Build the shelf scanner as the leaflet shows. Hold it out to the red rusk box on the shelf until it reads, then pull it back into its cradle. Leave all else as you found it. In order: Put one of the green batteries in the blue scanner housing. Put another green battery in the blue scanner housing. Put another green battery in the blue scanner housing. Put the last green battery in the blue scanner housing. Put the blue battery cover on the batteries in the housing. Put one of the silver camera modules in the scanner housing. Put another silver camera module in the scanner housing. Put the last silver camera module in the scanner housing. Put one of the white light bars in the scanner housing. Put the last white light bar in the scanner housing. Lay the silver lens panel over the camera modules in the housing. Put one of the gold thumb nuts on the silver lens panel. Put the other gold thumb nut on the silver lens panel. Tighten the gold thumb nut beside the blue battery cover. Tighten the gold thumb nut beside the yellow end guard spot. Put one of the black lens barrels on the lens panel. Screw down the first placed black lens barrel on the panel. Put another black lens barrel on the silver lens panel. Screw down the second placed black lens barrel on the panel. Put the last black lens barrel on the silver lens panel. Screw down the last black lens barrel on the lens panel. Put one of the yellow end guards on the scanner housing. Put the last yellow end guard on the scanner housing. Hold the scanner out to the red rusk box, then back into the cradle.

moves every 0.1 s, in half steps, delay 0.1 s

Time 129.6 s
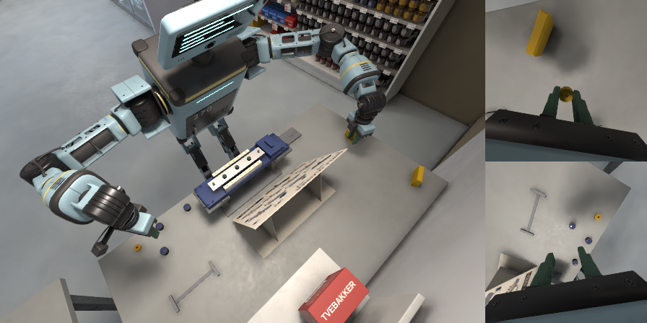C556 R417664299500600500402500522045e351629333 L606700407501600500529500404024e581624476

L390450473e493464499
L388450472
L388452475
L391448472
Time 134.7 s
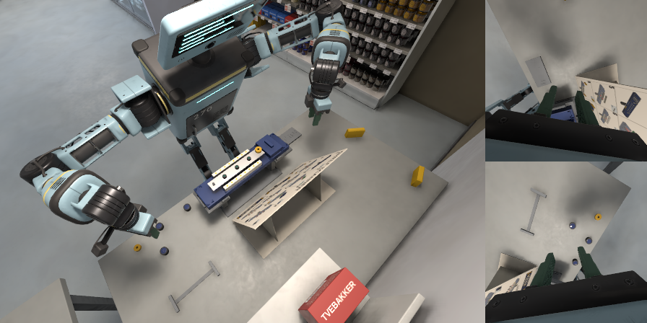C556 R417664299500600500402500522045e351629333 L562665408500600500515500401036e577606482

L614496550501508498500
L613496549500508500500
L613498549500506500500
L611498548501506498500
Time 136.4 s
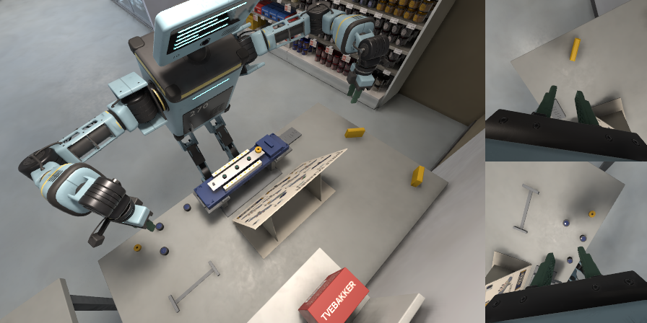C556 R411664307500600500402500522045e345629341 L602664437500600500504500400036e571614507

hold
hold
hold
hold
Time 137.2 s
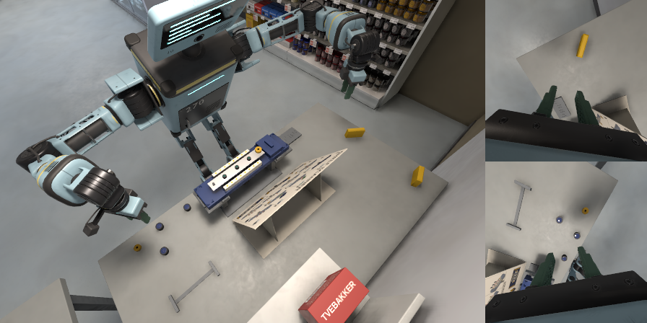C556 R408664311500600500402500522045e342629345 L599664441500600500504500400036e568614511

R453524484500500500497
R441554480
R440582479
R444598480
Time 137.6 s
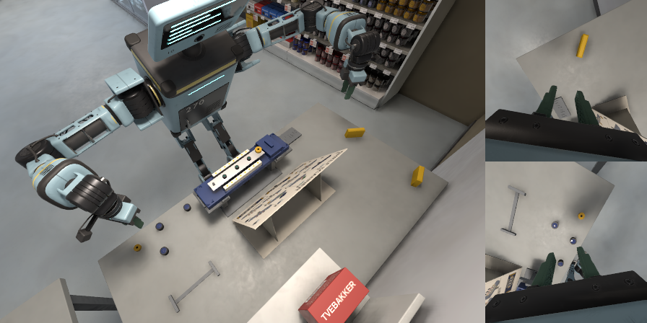C556 R400670308500600500402500522042e337631348 L599664441500600500504500400036e568614511

R448602481
R450600482
R452600483
R461594488
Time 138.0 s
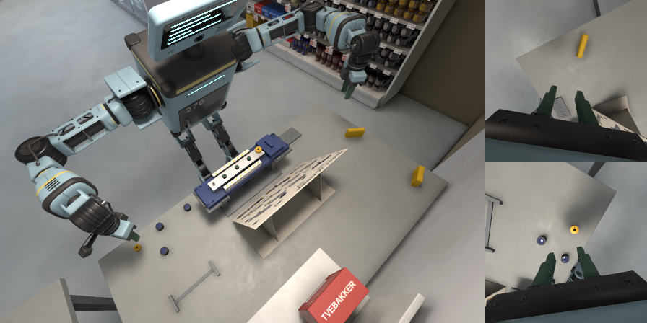C556 R389692303500600500402500522042e331633354 L599664441500600500504500400036e568614511

R471582491
R484560494
R494540498
R500520500
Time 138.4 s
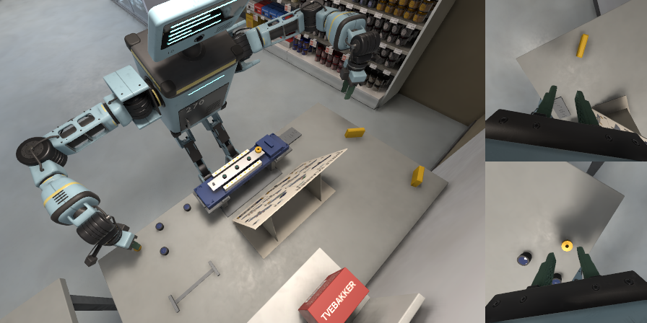C556 R382710301500600500402500522042e331634355 L599664441500600500504500400036e568614511

hold
hold
hold
hold
hold
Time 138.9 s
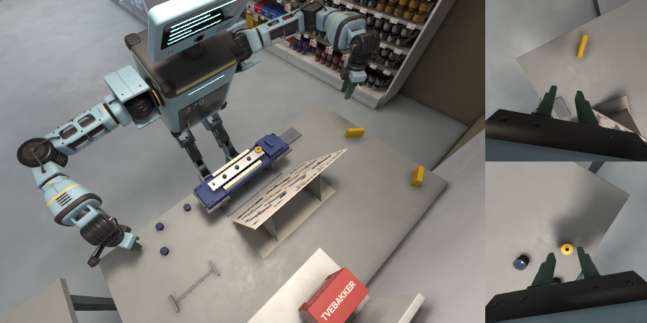C556 R382712301500600500402500522042e331635354 L599664441500600500504500400036e568614511

R499522502
R499544504
R499544504
R497530503
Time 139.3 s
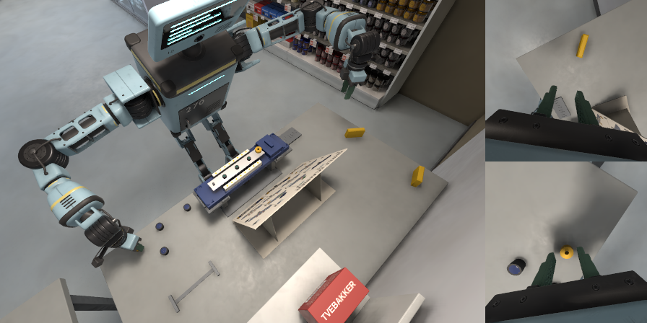C556 R382718302500600500402500522042e332635353 L599664441500600500504500400036e568614511

R499516502
hold
hold
hold
R500498500500500500460 L500500500500500500509
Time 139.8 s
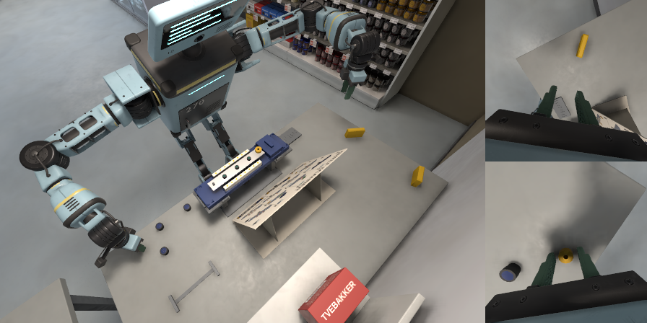C556 R382721302500600500403500522042e332636353 L599664441500600500504500400036e568614511

R500500500500500500460
R500500500500500500464
hold
R500490500 L488500493500498500500
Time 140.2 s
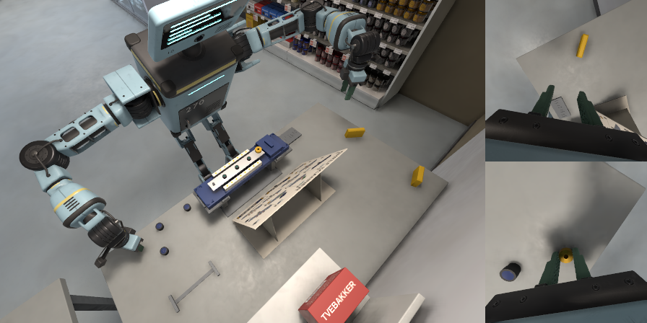C556 R382721302500600500403500522025e332636353 L599664441500600500504500400045e568614511

R500470500 L464500478500496500500
R515446507500492500500 L437500460500492500500
R542426522500476500500 L414500447500488500500
R567420535500460500500 L401502438500488500500e501476462
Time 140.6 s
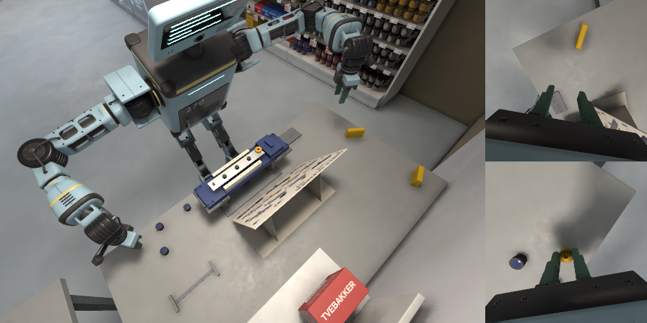C556 R384713303500600500402500518024e331635354 L589664434500600500509500400045e568613509

R582428545502450501500 L397506436500488500500
R590436548502446501500 L397506436499486502500
R591440550501444498500 L399506437499486502500
R591440550501444498500e542492462 L398506438499486502500e492472428
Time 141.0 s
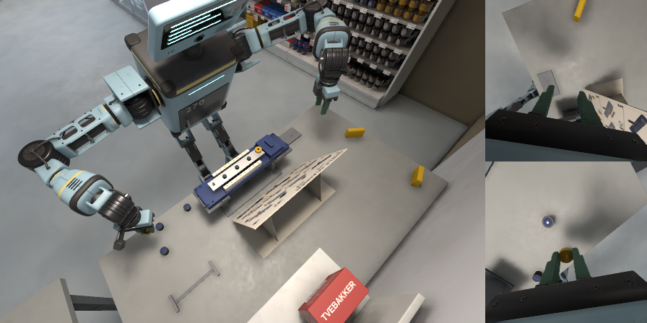C556 R402697313500600499402500480024e334634351 L567665421500600500519500402045e569609499

R591440550501444498500 L396506437499486502500
R594436549500444500500 L397506436500486500500
R593440551502444501500 L397508436500488500500
R593444551503444500500 L399510437499488502500e472476412
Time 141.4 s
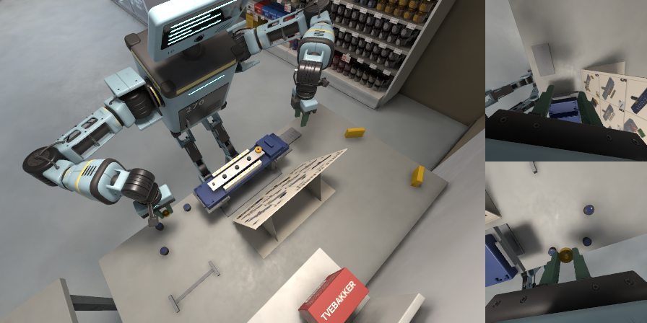C556 R422684324500600500419499441024e345632342 L544666407500600501529501404045e566603482

R594446552501444498500 L398508438499486502500
R596452554501444498500e594474461 L398508438499486502500
R597462555500444500500e603472466 L397508436499488502500
R596476554500448500500e598482472 L404508441499488502500
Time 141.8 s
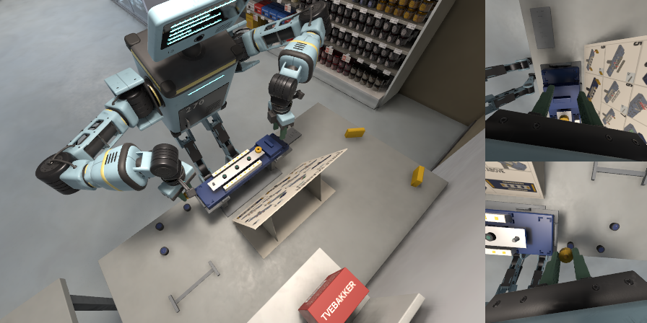C556 R442672335500600500451500413024e363628333 L522668393500600501539501408045e559598462

R587492549501452498500e593490481 L414508447497488500500
R567502538501464498500 L435512459498492499500
R545510524500478497500 L458516476500496500500
R524512512500488497500 L479516488
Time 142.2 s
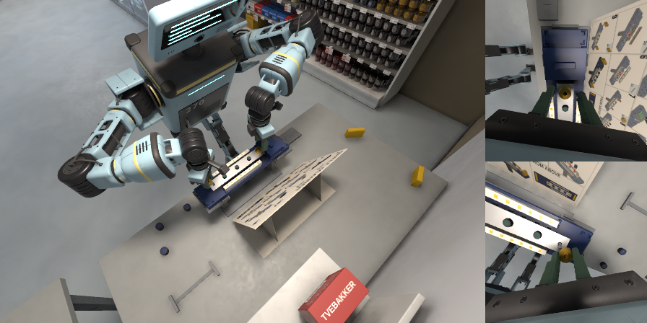C556 R458671344499600500479500402024e384625328 L507670383501600500545500411045e548597445

R509506505 L494508495499498502500
hold
hold
hold
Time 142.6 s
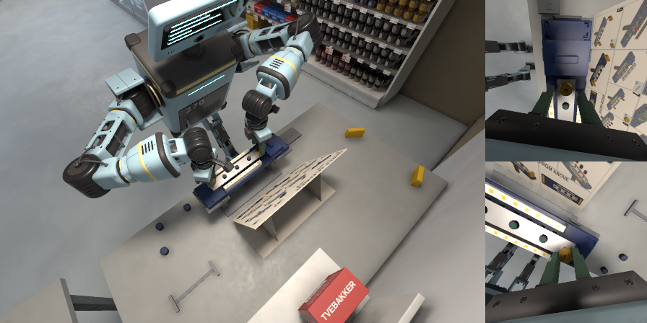C556 R461672346500600500484500401024e386626328 L504672382500600500546500411045e547598442

L500500500
hold
R497504503 L499506502
R495510506 L499514502
R499512504 L499518502
R504512498 L500518500
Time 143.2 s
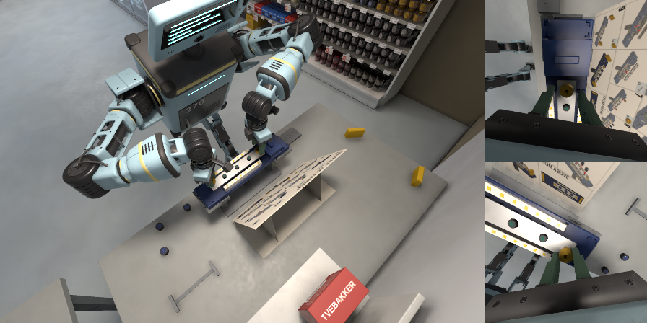C556 R460674347500600500484500401024e386627328 L504674382500600500546500411045e547599442

R504514498 L500516500
R500516500 L500514500
R500508500
R500504500
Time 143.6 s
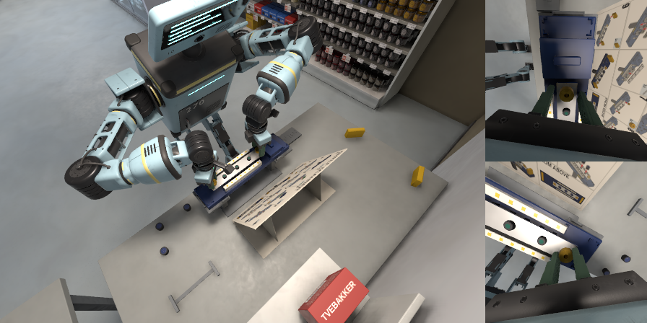C556 R461676346501600500484500401024e386628328 L504677382500600500546500411045e547600441

hold
hold
L501500498500500500460
L500500500500500500460
L500500500500500500462
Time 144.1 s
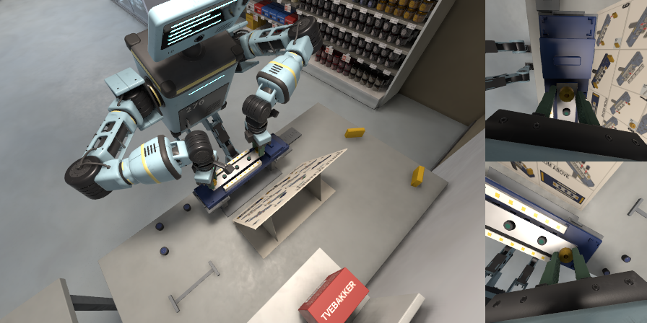C556 R461676346501600500484500401024e386628328 L504677382500600500546500411031e547600441

hold
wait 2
R500504500500524500500 L499502502500526500500
R500502500502570501500 L499502502500572500500
R500502500502602501500e502490501 L499502502503602500500
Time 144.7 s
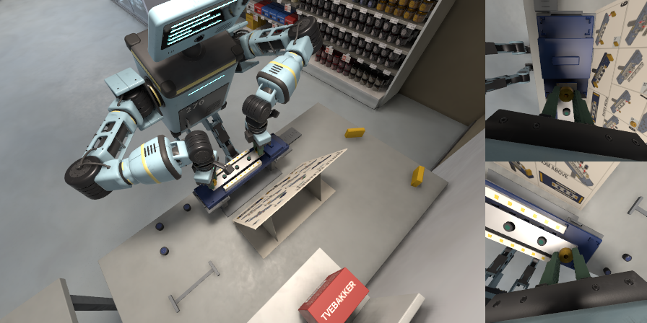C556 R461676346501600500477500403024e386628328 L504677382500600500540500408025e547601441

R500502500500614503500 L500502500503612500500
R500502500500616500500 L500502500500616500500
R500502500500614500500 L500502500500614500500
R500502500500612500500e500494500 L500502500502614501500e507518498
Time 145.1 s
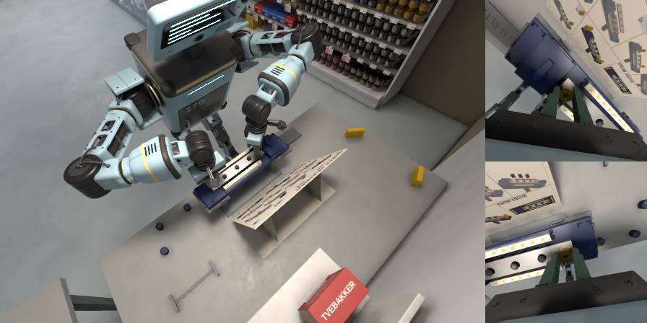C556 R461676346500600500414500449024e386627328 L504677382500600500461500408024e550606441

R498502499502614501500 L498502499502614501500
R498502499502614501500 L498502499501614498500
R498502499499614502500e500494500 L498502499501614498500
R498502499499614502500 L498502499501614498500
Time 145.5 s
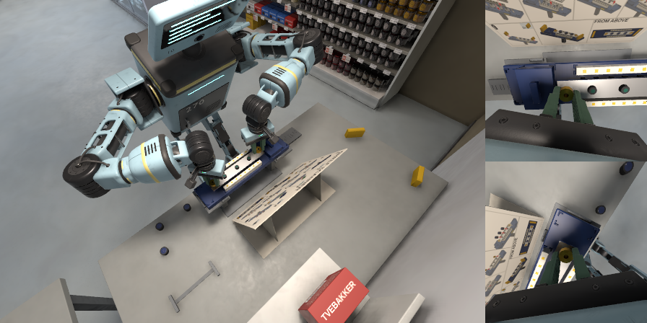C556 R461676347500600500405500531024e386626328 L504677382500600500405500469024e551610441

R498502499502614501500 L498502499501614498500
R498502499502612501500e502490501 L498502499503614500500e502510494
R498502499500614503500 L497502497501614498500
R498502499500614503500 L497502497501614498500
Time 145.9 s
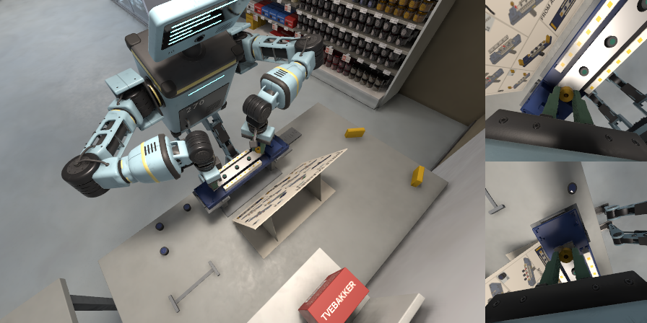C556 R461676346501600500461500592024e386625328 L504677382500600500414500551024e552614441

R498502499502614501500 L497502497501614498500
R497502500500614500500e499490502 L496502499500614500500
R497502500500614500500 L496502499502614501500
R497502500502614501500 L496502499503614500500
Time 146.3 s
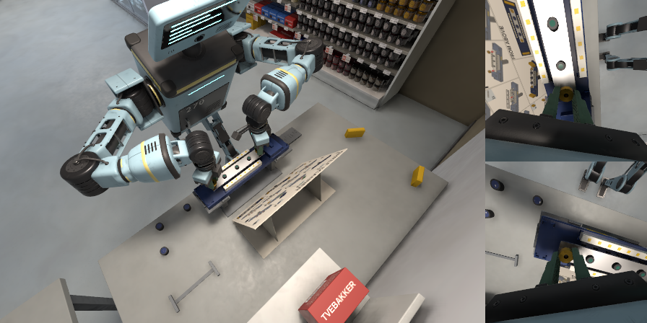C556 R461676346500600500544500590024e386623329 L504678382500600500482500598024e553617441

R499502502502614501500 L496502499503614500500e500508497
R499502502502612501500e502490501 L496502499503614500500
R499502502502612501500 L497502500503614500500
R499502502502614501500 L497502500502614501500
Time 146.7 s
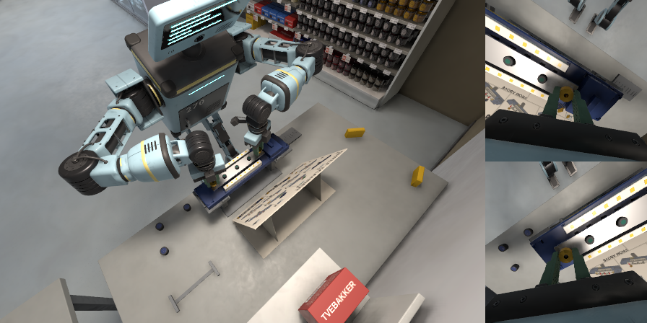C556 R461676346500600500596500526024e386622329 L504678382500600500562500578024e553619440

R499502502502614501500 L497502500503614500500
R499502502502614501500e502490501 L497502500503614500500
R500502500502614501500 L497502500503614500500
R500502500502588501500 L497502500501588498500
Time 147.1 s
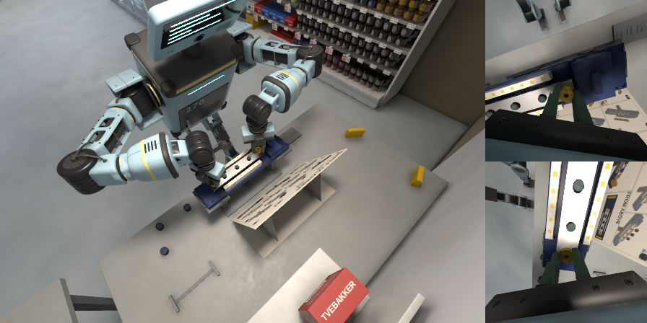C556 R461676346500600500583500444024e386620329 L504678382500600500600500504024e554623440

R500502500502542501500 L497502500501542498500
L497502500501512498500
hold
R500502500500500500500
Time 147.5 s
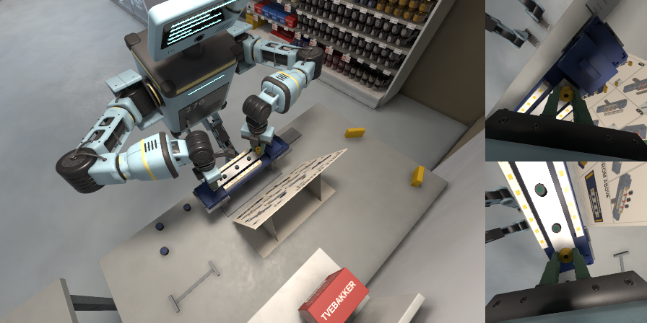C556 R461676346500600500555500416024e386620329 L504678382500600500594500465024e554624440

hold
hold
R500500500500474500511 L499500502500474500511
R500500500500446500500 L499500502500446500500e500486503
R500500500500418500500 L500500500500418500500
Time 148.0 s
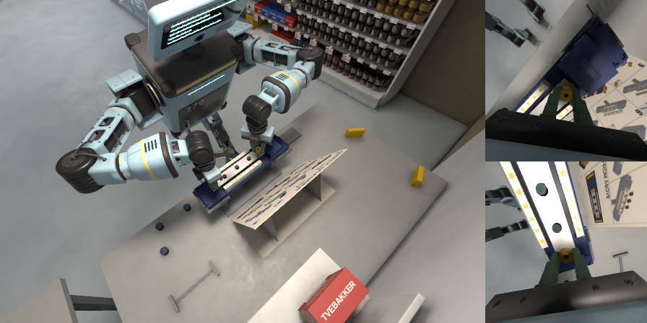C556 R461677346500600500560500420033e386620329 L504678382500600500596500471030e554624440

R500498500500396500500e498504499 L500498500500396500500
R500498500500388500500 L500500500500386500500
R500498500500386500500e503502500 L500500500500384500500
R500500500500384500500 L500500500497384500500
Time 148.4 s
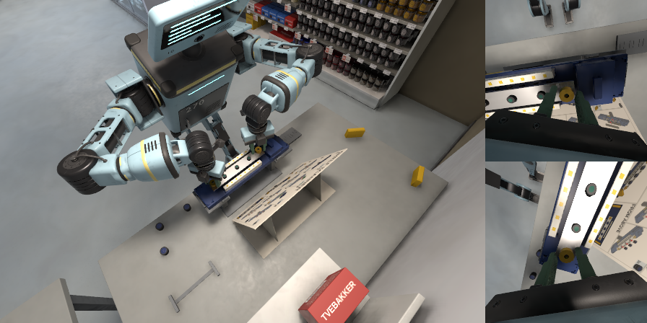C556 R461676346500600500598500479035e386621329 L504678382500600500591500541035e553621440

R500500500501384498500 L500500500497386500500e497486500
R500500500501384498500 L500500500499386502500
R500502500498384499500e500502500 L498500499499384502500
R500502500498384499500 L500500500500384500500
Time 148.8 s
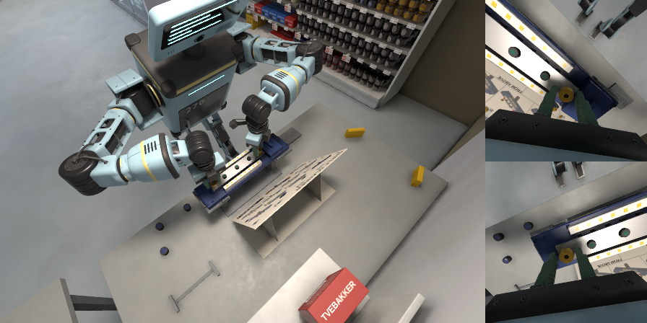C556 R461676346500600500579500561035e386623329 L504678382500600500528500596035e553619440

R500500500500386500500 L500500500500386500500
R500500500500386500500 L500502500499386502500e497480500
R501500498501384498500e500502500 L500500500497384500500
R500500500500384500500 L500498500498384499500
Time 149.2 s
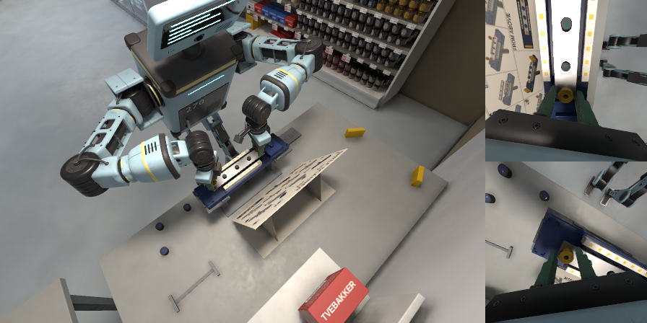C556 R461676346500600500505500600035e386624328 L504678382500600500445500584035e553616440

R500498500500384500500 L500498500500384500500
R500502500500384500500 L502502501499384502500
R500500500501386498500e500504500 L500500500499386502500
R500500500500386500500 L500500500500386500500
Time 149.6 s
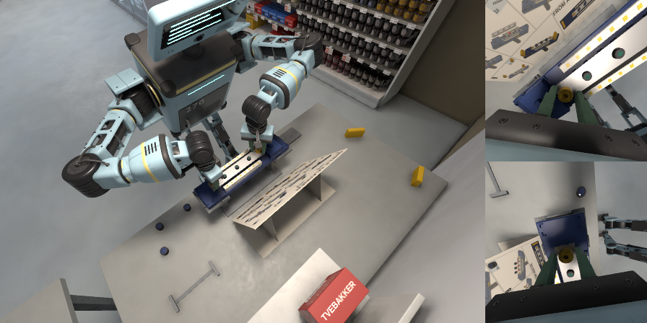C556 R461676346500600500426500568035e386626328 L504678382500600500401500511035e552612441

R500500500500384500500 L500500500500384500500e493476502
R500500500500384500500 L500500500498384499500
R500500500501386498500 L500500500498386499500
R500502500501384498500e500504500 L500500500499384502500
